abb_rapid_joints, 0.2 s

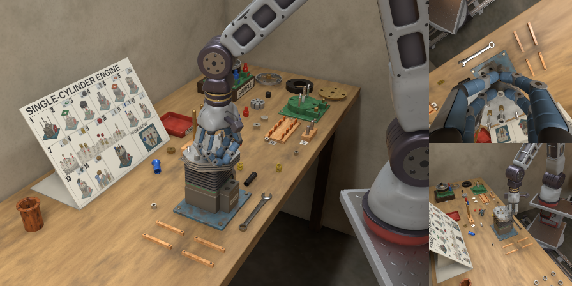R joints 17 14 122 0 44 -46, 698 -123 187, 0 0 -100, 87 49 0, 0, tips 19 -10 143, 18 6 141, -18 15 146, -18 -14 146. Torso joints 399. Base. Camera 752 757 761, -4 -85 -52, -100 5 0
MoveAbsJ [16.7,13.8,122.2,-0.1,43.9,-45.7], vmax, fine, tool0;
g_MoveTo 0.0;
Set_thumb [18.7,-9.6,142.9];
Set_index [18.4,6.3,141.0];
Set_middle [-18.4,14.5,145.5];
Set_ring [-18.4,-14.1,145.5];
Set_torso [398.9];
Set_base [0.0,0.0,0.0];

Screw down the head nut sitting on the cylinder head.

MoveAbsJ [16.6,13.9,122.1,-0.1,44.0,-44.1], vmax, fine, tool0;
g_MoveTo 9.6;
Set_thumb [18.7,-12.8,146.2];
Set_index [18.4,13.0,146.9];
Set_middle [-18.4,16.3,146.4];
Set_ring [-18.4,-16.0,146.4];
